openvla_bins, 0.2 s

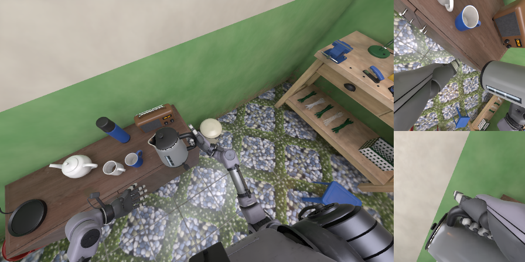R -70 43 631, -96 8 -26, -20 -87 46, 0, tips 65 95 80, 21 37 72, 5 37 70, -11 35 62, -26 35 57. L -228 270 588, 91 -29 29, 22 -24 -94, 28, tips 56 -104 74, 30 -141 100, 5 -153 102, -20 -144 98, -45 -123 84. Base. Head -23 66. Camera 1702, 0 -41 -91

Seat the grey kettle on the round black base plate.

130 130 128 138 121 131 0 128 128 128 128 128 128 128 128 128 128 128 127 128 128 127 128 128 128 128 128 128 75 128 128 128 128 128 128 128 128 128 128 128 128 128 128 128 128 128 128 128 128
